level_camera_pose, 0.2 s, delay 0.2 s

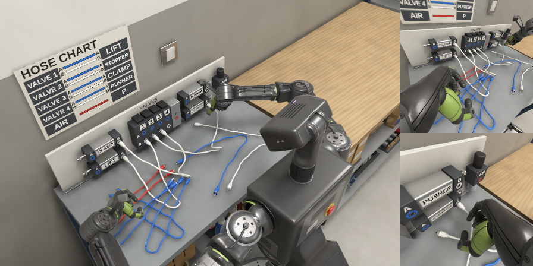R 9 1052 1216, -44 90 7, 39 12 91, 13, tips 18 28 106, 18 67 107, 6 44 71, -10 40 63, -21 39 58. L -229 965 663, 59 74 31, 46 1 -89, 14, tips 17 -26 107, 17 -68 108, 7 -44 74, -10 -41 66, -21 -39 60. Base. Camera 1147, -3 70 72, 100 4 0
R502763554456590507539512591013t500500500i500500500m500500500r500500500l500500500 L443741416559574531546501411014t500500500i500500500m500500500r500500500l500500500 B500500500

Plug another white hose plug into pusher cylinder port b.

R495775555458590509522500598014t500499501i500501500m500500503r500500503l500500502 L443741416559574531546501411015
